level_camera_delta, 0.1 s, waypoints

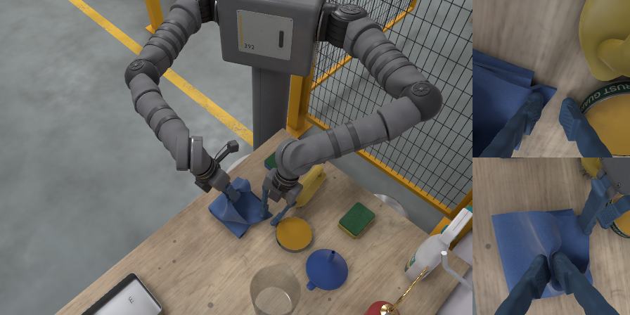R -57 989 564, 36 93 7, 69 -22 -69, 3. L 50 1063 531, -24 95 -19, 80 9 -59, 21. Camera 1086, -4 82 57, 100 5 0

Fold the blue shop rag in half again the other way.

R500500500500500500497 L499505500500500500500
